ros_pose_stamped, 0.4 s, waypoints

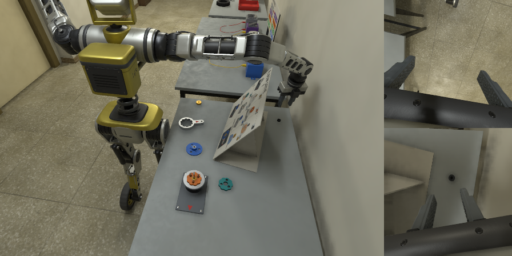R 157 -718 126, 11 4 -99, 28 -96 0, 42. L 304 155 467, 0 0 -100, 0 100 0, 110. Base. Camera -744 -415 786, 70 12 -70, 17 -99 0
right_pose: {position: {x: 0.1571, y: -0.7180, z: 0.1257}, orientation: {x: -0.988, y: -0.139, z: -0.059, w: 0.010}}
right_gripper: {position: 0.0424}
left_pose: {position: {x: 0.3042, y: 0.1555, z: 0.4665}, orientation: {x: -0.001, y: 1.000, z: -0.001, w: 0.000}}
left_gripper: {position: 0.1100}
base: {forward: 0.0000, left: 0.0000, turn_left: 0.000}

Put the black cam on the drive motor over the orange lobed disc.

right_pose: {position: {x: 0.1603, y: -0.7218, z: 0.0415}, orientation: {x: -0.989, y: -0.130, z: -0.067, w: 0.010}}
left_pose: {position: {x: 0.3044, y: 0.1555, z: 0.4664}, orientation: {x: -0.001, y: 1.000, z: -0.001, w: 0.000}}
base: {forward: -0.0001, left: 0.0000, turn_left: 0.000}
